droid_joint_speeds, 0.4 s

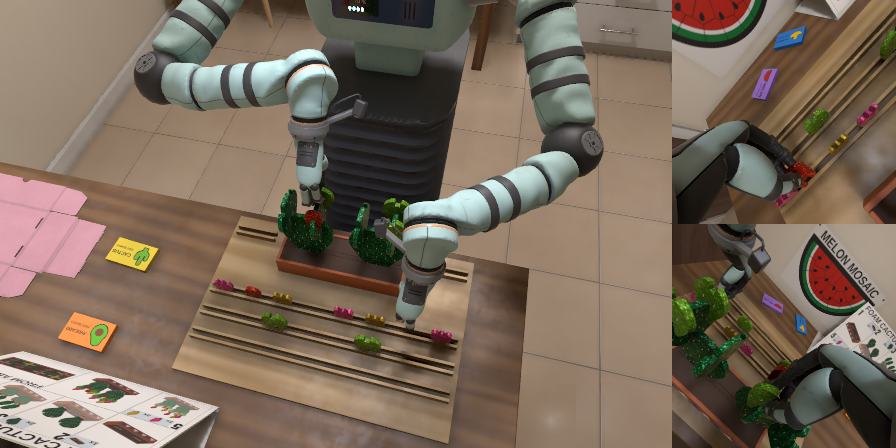R joints 63 35 -60 122 89 -125 130, 393 -37 228, -16 3 -99, 99 2 -16, 11, tips 12 27 104, 18 50 105, 4 50 105. L joints 50 34 -44 85 76 -102 78, 519 153 126, -34 0 -94, -94 0 34, 5, tips 13 -31 104, 18 -49 105, 3 -48 105. Torso joints 322. Base. Camera 899 179 934, -53 -20 -83, -27 96 -6

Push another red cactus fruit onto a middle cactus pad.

[0.05, 0.14, 0.21, -0.11, 0.19, 0.06, -0.27, 0.80, 0.000, -0.005, 0.000, 0.000, 0.003, 0.000, 0.000, 0.006, 0.000, 0.23, 0.20, 0.02, 0.65, 0.45, -0.56, 0.69, 0.99, 0.000, 0.000, 0.000, 0.000, 0.000, 0.000, 0.000, 0.000, 0.000, 0.000, 0.000, 0.000, 0.000]
